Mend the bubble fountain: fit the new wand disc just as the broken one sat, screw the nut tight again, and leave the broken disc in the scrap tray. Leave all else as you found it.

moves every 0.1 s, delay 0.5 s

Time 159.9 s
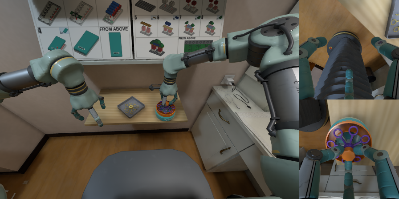C544 R525606354501600499553501585023t500480645i515509645m481509645e577517318 L438592320500600500531500595100t500558647i550471647m450471647e376544289 E497544

hold
hold
hold
R501499499
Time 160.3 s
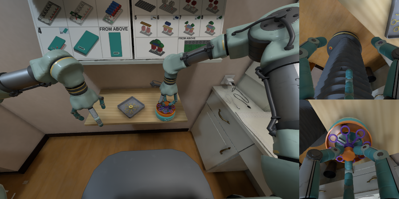C544 R525606354501600499578500562023t500480645i516509645m481510645e574513317 L438592320500600500531500595100t500558647i550471647m450471647e376544289 E497544

hold
Rt500514493i485490491m518490490
hold
Rt500511495i489492494m514493493
Rt500504498i496497498m505497498
Rt500499500i500501500m499500500
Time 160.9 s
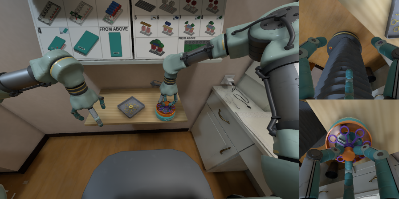C544 R526606354501600499580500560023t500480645i516509645m481510645e574512317 L438592320500600500531500595100t500558647i550471647m450471647e376544289 E497544

Rt500498500i502501500m498501500
Rt500497500i502502500m497501500
Rt500496500i503502500m497502500
Rt500494500i506504500m496503500
Rt500495501i506503501m497503501
hold
Ri503501501
R500499499500499500500
R500499499500493500500e504510504
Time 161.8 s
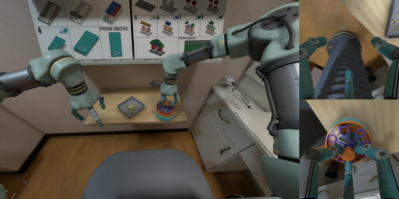C544 R526606353501600499580500560031t500476646i519511646m478511646e574512316 L438592320500600500531500595100t500558647i550471647m450471647e376544289 E497544

R500499498500484500500e511519506
R500499499500470500500e519530508
R501499499500458500500t500499500
R502499499499446501500
R502499499499437501500
